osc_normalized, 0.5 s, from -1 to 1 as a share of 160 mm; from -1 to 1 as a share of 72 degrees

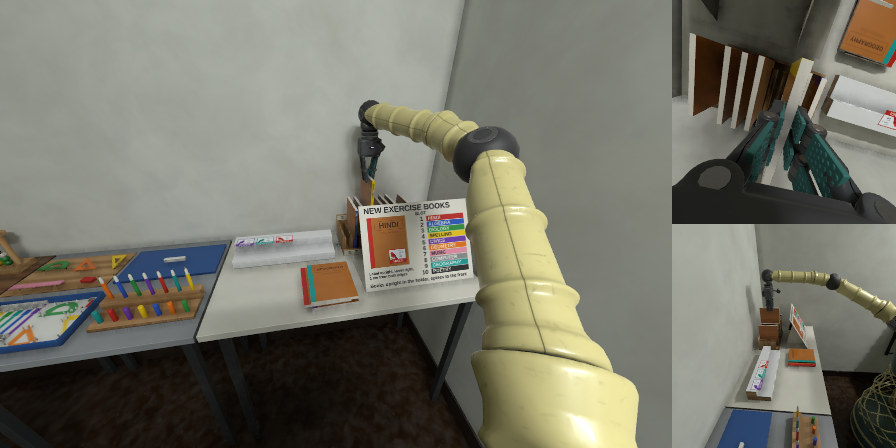R 888 -611 322, -1 -2 -100, 32 95 -2, 11. Base. Head -29 28. Camera 130 -45 607, 77 -43 -47, -48 -88 0

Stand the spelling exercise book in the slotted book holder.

[0.029, -0.020, -0.387, 0.001, -0.010, 0.000, 1.00, 0.000, 0.000, 0.000, 0.000, 0.000]
